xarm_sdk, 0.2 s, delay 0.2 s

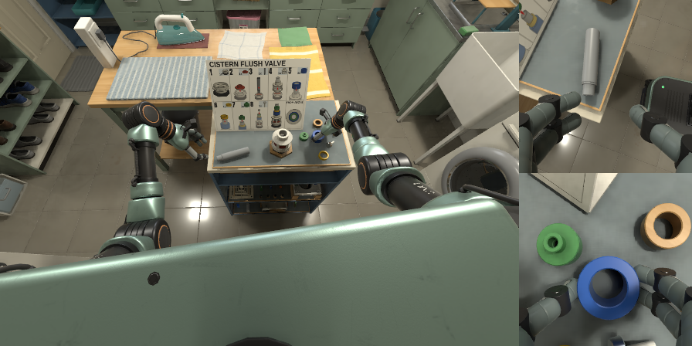R 625 -362 895, 29 18 -94, 52 -86 -1, 47, tips 0 -31 145, 12 33 146, -12 33 146. L 538 136 1035, 8 -46 -88, -99 -17 0, 46, tips 0 32 146, 12 -32 147, -12 -31 147. Base. Camera 116 -10 1659, 43 -6 -90, -15 -99 0
right.set_servo_cartesian([624.7, -362.3, 895.4, -179.7, -19.8, 31.0])
right.set_gripper_position(319)
right.move_thumb(0.0, -31.0, 144.5)
right.move_index(11.5, 33.5, 145.9)
right.move_middle(-11.5, 33.2, 146.2)
left.set_servo_cartesian([538.1, 136.3, 1035.5, -180.0, -27.9, -80.2])
left.set_gripper_position(312)
left.move_thumb(0.0, 32.1, 145.7)
left.move_index(11.5, -31.5, 147.0)
left.move_middle(-11.5, -31.2, 147.0)
base.move(0.0, 0.0, 0.0)

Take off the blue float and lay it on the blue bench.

right.set_servo_cartesian([624.6, -362.7, 896.4, -179.7, -19.8, 31.0])
right.set_gripper_position(399)
right.move_thumb(0.0, -38.4, 144.9)
right.move_index(11.5, 40.6, 146.1)
right.move_middle(-11.5, 40.3, 146.3)
left.set_servo_cartesian([538.1, 136.4, 1035.4, -180.0, -27.9, -80.2])
left.set_gripper_position(309)
left.move_thumb(0.0, 31.4, 145.0)
left.move_index(11.5, -31.4, 147.0)
left.move_middle(-11.5, -31.1, 147.0)
